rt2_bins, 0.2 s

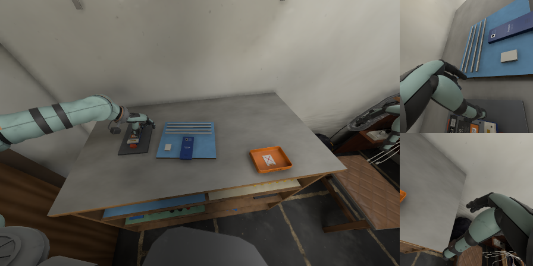R 460 -428 217, 0 0 -100, 100 0 0, 81, tips 13 -10 103, 18 89 104, 3 90 105. L 501 317 74, -1 0 -100, -78 63 1, 45, tips 12 0 105, 13 -79 105, 5 -36 63. Base. Head 8 41. Camera 144 12 510, 65 11 -75, 15 -99 -2

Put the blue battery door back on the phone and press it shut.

0 128 128 128 128 128 128 0 128 128 128 128 128 128 128 128 128 125 102 128 129 128 99 112 128 128 128 128 128 128 128 128 128 128 128 128 128 128
